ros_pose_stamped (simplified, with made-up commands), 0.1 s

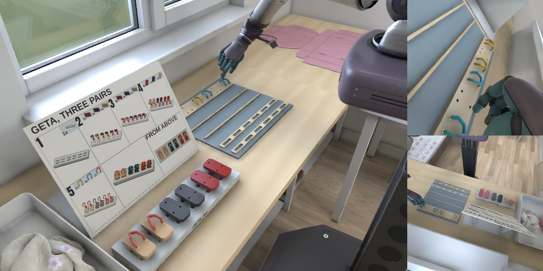R 616 -251 68, 34 0 -94, 10 99 3, 28, tips 15 17 124, 15 76 126, 7 44 74, -10 40 66, -22 39 59. Base. Camera 58 839 703, 41 -67 -61, -85 -52 0
pose: {position: {x: 0.6160, y: -0.2512, z: 0.0683}, orientation: {x: 0.052, y: 0.983, z: 0.008, w: 0.174}}
gripper: {position: 0.0279}
thumb: {thumb_x: 0.0149, thumb_y: 0.0171, thumb_z: 0.1244}
index: {index_x: 0.0148, index_y: 0.0764, index_z: 0.1255}
middle: {middle_x: 0.0067, middle_y: 0.0436, middle_z: 0.0737}
ring: {ring_x: -0.0103, ring_y: 0.0399, ring_z: 0.0663}
little: {little_x: -0.0215, little_y: 0.0392, little_z: 0.0592}
base: {forward: 0.0000, left: 0.0000, turn_left: 0.000}

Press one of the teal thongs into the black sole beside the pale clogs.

pose: {position: {x: 0.6168, y: -0.2511, z: 0.0584}, orientation: {x: 0.053, y: 0.983, z: 0.007, w: 0.176}}
gripper: {position: 0.0282}
thumb: {thumb_x: 0.0150, thumb_y: 0.0169, thumb_z: 0.1244}
index: {index_x: 0.0147, index_y: 0.0761, index_z: 0.1255}
middle: {middle_x: 0.0067, middle_y: 0.0436, middle_z: 0.0738}
ring: {ring_x: -0.0103, ring_y: 0.0399, ring_z: 0.0664}
little: {little_x: -0.0212, little_y: 0.0392, little_z: 0.0592}
base: {forward: 0.0000, left: 0.0001, turn_left: 0.000}
